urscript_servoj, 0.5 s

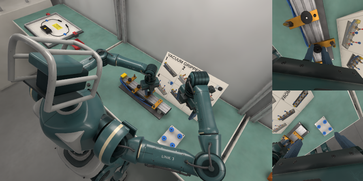R joints 119 71 -95 109 -74 108 -107, 386 -350 276, 0 0 -100, -55 -83 0, 110. L joints 90 -5 -95 67 -88 85 125, 467 -98 100, 0 -1 -100, 80 -60 0, 26. Torso joints 418. Base. Camera -68 -392 923, 48 36 -80, 60 -80 0
servoj([2.0690, 1.2455, -1.6597, 1.9002, -1.2921, 1.8769, -1.8655]) # right
rq_move(0) # right
servoj([1.5734, -0.0869, -1.6622, 1.1753, -1.5276, 1.4801, 2.1856]) # left
rq_move(195) # left
set_torso([0.418])
set_base([0.000, 0.000, 0.0000])

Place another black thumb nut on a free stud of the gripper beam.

servoj([2.0686, 1.2443, -1.6599, 1.8987, -1.2922, 1.8769, -1.8657]) # right
servoj([1.5685, -0.0897, -1.6629, 1.1697, -1.5335, 1.4820, 1.8691]) # left
rq_move(255) # left
set_base([0.000, 0.000, -0.0002])
